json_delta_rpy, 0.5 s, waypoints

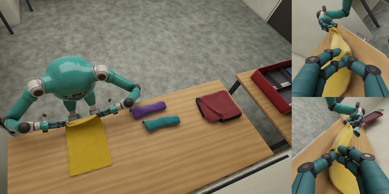R 396 -118 891, 6 95 -30, 63 19 75, 0, tips 0 -13 145, 12 2 146, -12 -2 146. L 411 128 894, -6 -95 -29, -61 27 -75, 0, tips 0 10 145, 12 -5 148, -12 8 143. Base. Camera 1097 113 2130, -48 27 -83, 37 92 8

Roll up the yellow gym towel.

{"right": {"position": {"x": -5.7, "y": 0.5, "z": 2.9}, "rotation": {"roll": -1.7, "pitch": -19.4, "yaw": 6.2}, "thumb": {"thumb_x": 0.0, "thumb_y": 11.2, "thumb_z": -4.7}, "index": {"index_x": 0.0, "index_y": -9.6, "index_z": -4.5}, "middle": {"middle_x": 0.0, "middle_y": -8.8, "middle_z": -4.9}}, "left": {"position": {"x": -5.9, "y": 0.4, "z": 2.4}, "rotation": {"roll": -0.4, "pitch": -19.7, "yaw": -5.7}, "thumb": {"thumb_x": 0.0, "thumb_y": -11.4, "thumb_z": -5.3}, "index": {"index_x": 0.0, "index_y": 14.2, "index_z": -6.7}, "middle": {"middle_x": 0.0, "middle_y": 2.3, "middle_z": -1.4}}}
